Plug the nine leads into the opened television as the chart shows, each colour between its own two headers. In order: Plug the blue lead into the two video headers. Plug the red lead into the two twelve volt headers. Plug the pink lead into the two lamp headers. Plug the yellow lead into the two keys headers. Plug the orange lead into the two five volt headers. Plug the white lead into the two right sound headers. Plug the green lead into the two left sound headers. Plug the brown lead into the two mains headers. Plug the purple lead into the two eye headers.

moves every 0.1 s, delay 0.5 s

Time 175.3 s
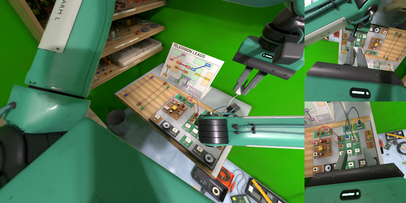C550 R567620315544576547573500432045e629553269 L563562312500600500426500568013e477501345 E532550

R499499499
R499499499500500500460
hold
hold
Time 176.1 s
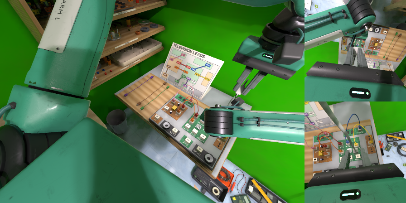C550 R572620321544576547573500432020e632552266 L563563312500600500426500568013e477501345 E532550

R500511499 L494516508501500499500
R499519500501500499500 L490526515502500498500e490510510
R499524501 L487534519503500498500e487513512
R500528502501500499500 L485540523503500497500e485517515
R500530502 L484543524503500497500e484520516
R500530501 L484543523504500497500e485520515
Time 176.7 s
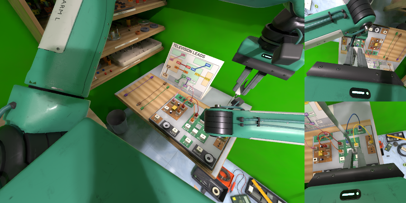C550 R572620321544576547573500432013e632552266 L563564312500600500426500568013e476502346 E532550

R501530501501500499500 L486542522504500497500e487520513
R501530500 L488541520503500497500e490520512
R500530500 L489540518503500497500
R500528499 L490538516503500497500
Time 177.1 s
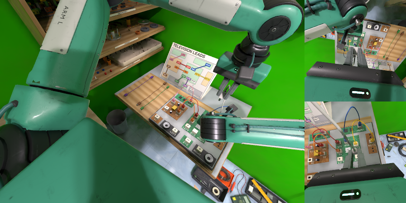C550 R573631322545576548573500432013e630559267 L558578320503600504426500568013e471507350 E532550

R500526498 L492534514503501498500
R500517499501500500500 L494524510
R499509499 L496513505501500499500
R499505499 L498507501
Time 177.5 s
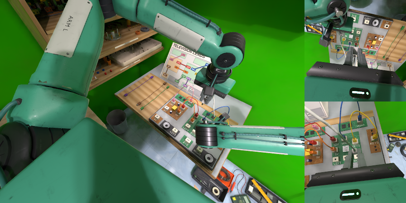C550 R573644322546575548573499432013e629567268 L553597330508599508426500568013e465515356 E532550

R500504499 L499504501501500499500
Le502499499
hold
hold
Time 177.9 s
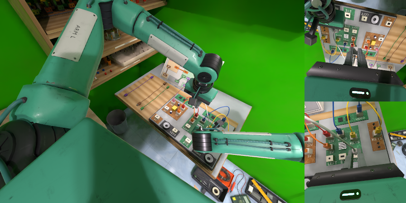C550 R573655322546574549573500432013e627574268 L549612337511599512427500568013e462523359 E532550

L499499498
R499499499
R498500499
R497501499
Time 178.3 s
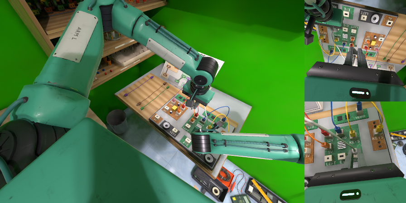C550 R573657323546574549573500432013e627576269 L549614338512598513427500568013e462524360 E532550

R498502499
R499504498
R500505498
R500505499
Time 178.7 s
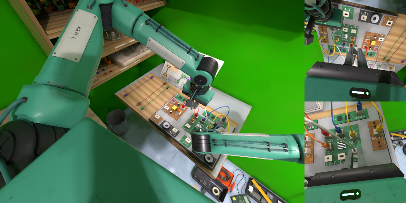C550 R573657323546574549573500432013e627575269 L549614338512598513427500568013e462523360 E532550

R500505499
R499506498
R499506498
R499507498
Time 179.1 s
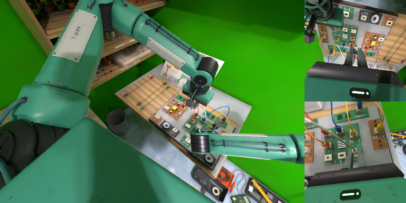C550 R573658322546574549573500432013e626577269 L549614338512599513427500568013e462523360 E532550

R499508498
R499509498
R499509498
R500499499500500500500
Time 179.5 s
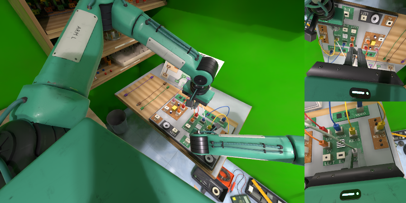C550 R573661323546574549573500432013e626578269 L549614338512599513427500568013e462523360 E532550

R500500499499500501500
hold
hold
hold
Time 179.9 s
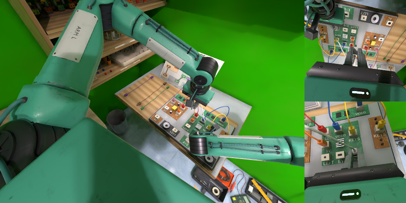C550 R573662323547573550573500432013e625579270 L549614338512598513427500568013e462523360 E532550

hold
R499500498499500501500
R499501498
hold
